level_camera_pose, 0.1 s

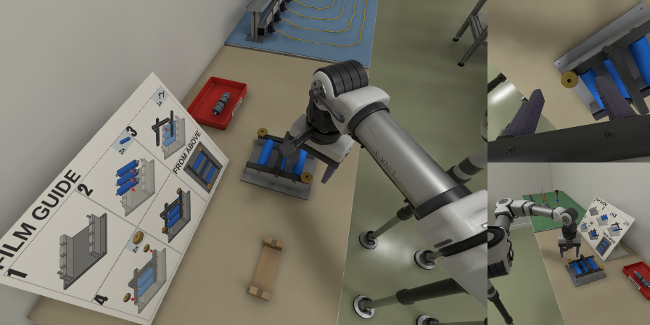R 132 468 303, 0 100 0, -76 0 65, 70. Base. Camera 576, -3 82 56, 100 4 0
R533617326500600500424500565070 B500500500

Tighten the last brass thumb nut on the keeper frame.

R533609324500600500424500565070
